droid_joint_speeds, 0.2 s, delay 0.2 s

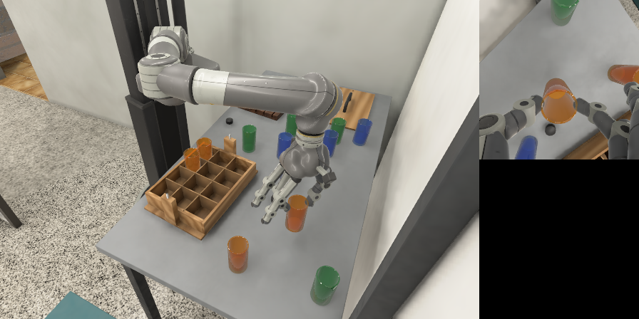R joints 47 81 91 68 -128 114 104, 749 -188 150, 8 -13 -99, -52 -85 7, 42, tips 0 -34 175, 30 100 174, 0 31 177, -30 103 173. Torso joints 780. Base. Camera 968 -676 741, -49 57 -66, 76 65 0

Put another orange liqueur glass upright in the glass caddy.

[0.59, -0.07, 0.17, 0.83, 0.04, 0.14, 0.25, 0.82, 0.000, 0.000, 0.005, 0.000, -0.011, 0.002, 0.000, 0.000, 0.000, 0.000, 0.000, 0.000, -0.004, 0.000, 0.000, 0.00]
